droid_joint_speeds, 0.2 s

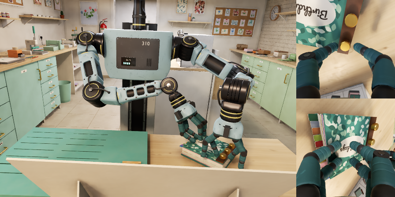R joints 44 -10 -75 88 20 -71 33, 390 248 59, 39 51 -76, 46 61 64, 14, tips 19 -15 131, 19 15 131, -19 15 131, -19 -15 131. L joints 55 49 -53 89 -113 97 92, 514 296 61, 0 0 -100, 47 88 0, 27, tips 18 22 131, 19 -21 132, -19 -56 131, -19 56 131. Torso joints 684. Base. Camera 1062 40 441, -94 2 -33, 0 100 4

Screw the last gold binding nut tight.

[0.00, 0.00, 0.00, 0.00, 0.00, 0.00, 0.00, 0.75, 0.000, 0.000, 0.000, 0.000, 0.000, 0.000, 0.000, 0.000, 0.000, 0.000, 0.000, 0.000, -0.11, -0.01, 0.19, -0.05, -0.09, 0.06, 1.73, 0.76, 0.000, 0.000, 0.000, 0.000, 0.000, 0.000, 0.000, 0.000, 0.000, 0.000, 0.000, 0.000, 0.000, 0.000, 0.000, 0.00]
